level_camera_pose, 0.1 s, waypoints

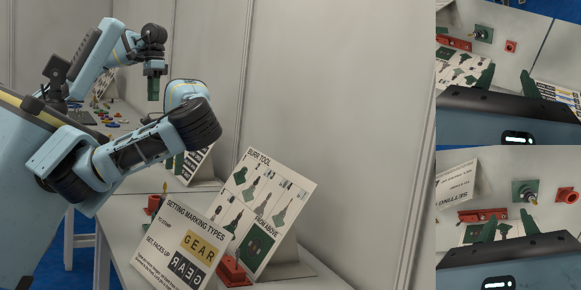R -90 398 1420, 0 100 1, -50 -1 86, 50. L -195 243 1716, 6 99 -15, -36 17 92, 55. Camera 634, 2 22 98, 100 -9 0
R477599605500600501450499586050 L451561679506599485464517592055

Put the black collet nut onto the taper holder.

R483599589500600500451500587050 L451561679506599485464516592055
